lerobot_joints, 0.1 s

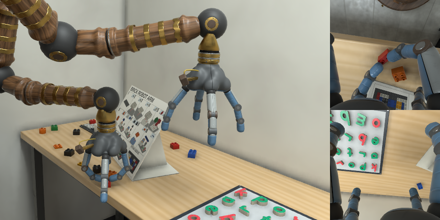R joints -73 50 77 95 -50 -103 -103, 630 26 268, 0 0 -100, 0 100 0, 195, tips 0 -110 179, 109 0 179, 0 109 179, -109 0 179. L joints -30 -24 9 115 3 -91 23, 346 170 22, 0 0 -100, -100 -3 0, 19, tips 0 19 163, 138 0 164, 0 -19 163, -138 0 165. Torso joints 584. Base. Camera 429 -851 540, 10 96 -25, 99 -9 5
{"right_j1.pos": -72.9, "right_j2.pos": 50.4, "right_j3.pos": 77.0, "right_j4.pos": 95.1, "right_j5.pos": -50.3, "right_j6.pos": -102.9, "right_j7.pos": -102.7, "right_grip.pos": 100, "right_thumb_x.pos": 0.0, "right_thumb_y.pos": -109.6, "right_thumb_z.pos": 178.9, "right_index_x.pos": 109.4, "right_index_y.pos": 0.0, "right_index_z.pos": 179.0, "right_middle_x.pos": 0.0, "right_middle_y.pos": 109.4, "right_middle_z.pos": 179.0, "right_ring_x.pos": -109.4, "right_ring_y.pos": 0.0, "right_ring_z.pos": 179.0, "left_j1.pos": -29.5, "left_j2.pos": -24.1, "left_j3.pos": 8.8, "left_j4.pos": 115.3, "left_j5.pos": 3.4, "left_j6.pos": -91.2, "left_j7.pos": 23.3, "left_grip.pos": 9, "left_thumb_x.pos": 0.0, "left_thumb_y.pos": 19.2, "left_thumb_z.pos": 163.4, "left_index_x.pos": 138.0, "left_index_y.pos": -0.2, "left_index_z.pos": 164.5, "left_middle_x.pos": 0.2, "left_middle_y.pos": -19.0, "left_middle_z.pos": 163.0, "left_ring_x.pos": -137.9, "left_ring_y.pos": 0.0, "left_ring_z.pos": 164.5, "t1.pos": 583.8, "forward.pos": 0.0, "left.pos": 0.0, "turn_left.pos": 0.0}

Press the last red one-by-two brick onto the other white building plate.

{"right_j1.pos": -72.9, "right_j2.pos": 50.4, "right_j3.pos": 77.0, "right_j4.pos": 95.1, "right_j5.pos": -50.3, "right_j6.pos": -103.0, "right_j7.pos": -102.7, "right_grip.pos": 100, "right_thumb_x.pos": 0.0, "right_thumb_y.pos": -109.6, "right_thumb_z.pos": 178.9, "right_index_x.pos": 109.4, "right_index_y.pos": 0.0, "right_index_z.pos": 179.0, "right_middle_x.pos": 0.0, "right_middle_y.pos": 109.4, "right_middle_z.pos": 179.0, "right_ring_x.pos": -109.4, "right_ring_y.pos": 0.0, "right_ring_z.pos": 179.0, "left_j1.pos": -30.4, "left_j2.pos": -24.7, "left_j3.pos": 10.1, "left_j4.pos": 117.8, "left_j5.pos": 4.0, "left_j6.pos": -93.3, "left_j7.pos": 23.2, "left_grip.pos": 2, "left_thumb_x.pos": 0.0, "left_thumb_y.pos": 16.1, "left_thumb_z.pos": 161.4, "left_index_x.pos": 140.0, "left_index_y.pos": -0.2, "left_index_z.pos": 162.5, "left_middle_x.pos": 0.2, "left_middle_y.pos": -15.0, "left_middle_z.pos": 161.0, "left_ring_x.pos": -139.9, "left_ring_y.pos": 0.0, "left_ring_z.pos": 162.5, "t1.pos": 583.7, "forward.pos": -0.1, "left.pos": 0.0, "turn_left.pos": 0.0}
